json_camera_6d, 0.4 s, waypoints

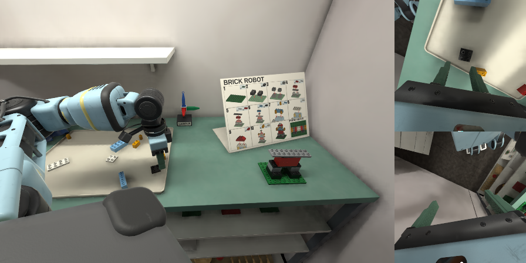R 307 210 -136, 0 83 56, -66 -42 62, 110. L -127 99 517, -1 83 56, -37 -52 77, 46. Base. Head 48 34. Camera 424, 0 -83 -56
{"right": {"position": [0.307, 0.210, -0.136], "rotation": [-0.748, 0.372, -0.550, -0.664, -0.419, 0.620], "gripper": 0.110}, "left": {"position": [-0.127, 0.099, 0.517], "rotation": [-0.930, 0.200, -0.308, -0.367, -0.522, 0.770], "gripper": 0.046}, "base": [0.000, 0.000, 0.000], "head": [0.845, 0.594]}

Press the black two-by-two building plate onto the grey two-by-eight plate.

{"right": {"position": [0.307, 0.210, -0.136], "rotation": [-0.748, 0.372, -0.550, -0.664, -0.418, 0.620], "gripper": 0.110}, "left": {"position": [-0.151, 0.101, 0.522], "rotation": [-0.929, 0.199, -0.312, -0.369, -0.515, 0.774], "gripper": 0.046}, "base": [0.000, 0.000, 0.000], "head": [0.845, 0.594]}
